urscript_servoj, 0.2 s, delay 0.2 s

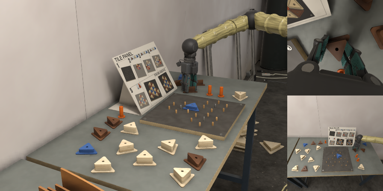R joints 59 92 109 114 -94 -79 96, 537 -595 24, -1 0 -100, -96 -29 0, 46. Torso joints 664. Base. Camera 1169 1013 625, -21 -91 -35, -97 23 -3
servoj([1.0265, 1.6062, 1.9052, 1.9925, -1.6377, -1.3762, 1.6743])
rq_move(151)
set_torso([0.664])
set_base([0.000, 0.000, 0.0000])

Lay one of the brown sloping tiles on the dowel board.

servoj([1.0751, 1.6049, 1.9287, 2.0045, -1.6145, -1.4430, 1.7332])
rq_move(177)
set_base([0.000, 0.000, 0.0002])
